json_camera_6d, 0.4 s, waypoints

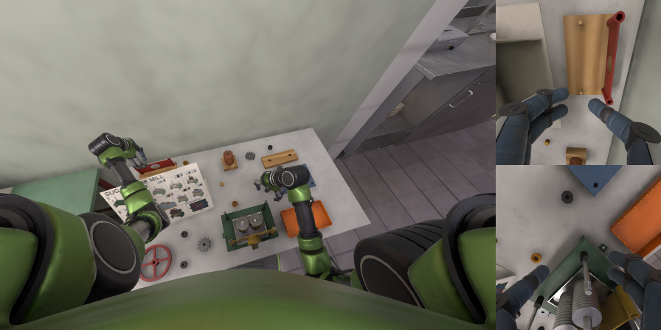R 90 126 773, -2 52 86, 88 41 -23, 71, tips 0 -45 145, 12 44 147, -12 44 147. L -533 -17 867, 9 52 85, -21 -83 52, 23, tips 0 21 145, 12 -20 147, -12 -20 147. Base. Head 0 60. Camera 954, 0 -50 -87
{"right": {"position": [0.090, 0.126, 0.773], "rotation": [0.466, -0.753, 0.465, 0.885, 0.407, -0.228], "gripper": 0.071, "thumb": [0.000, -0.045, 0.145], "index": [0.012, 0.044, 0.147], "middle": [-0.012, 0.044, 0.147]}, "left": {"position": [-0.533, -0.017, 0.867], "rotation": [-0.974, 0.224, -0.032, -0.208, -0.827, 0.522], "gripper": 0.023, "thumb": [0.000, 0.021, 0.145], "index": [0.012, -0.020, 0.147], "middle": [-0.012, -0.020, 0.147]}, "base": [0.000, 0.000, 0.000], "head": [-0.001, 1.046]}

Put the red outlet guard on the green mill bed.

{"right": {"position": [0.090, 0.126, 0.773], "rotation": [0.466, -0.753, 0.464, 0.885, 0.407, -0.228], "gripper": 0.073, "thumb": [0.000, -0.045, 0.145], "index": [0.012, 0.044, 0.147], "middle": [-0.012, 0.045, 0.147]}, "left": {"position": [-0.599, -0.018, 0.982], "rotation": [-0.951, 0.268, -0.154, -0.309, -0.823, 0.477], "gripper": 0.023, "thumb": [0.000, 0.021, 0.145], "index": [0.012, -0.020, 0.147], "middle": [-0.012, -0.020, 0.147]}, "base": [0.000, 0.000, 0.000], "head": [0.000, 1.046]}
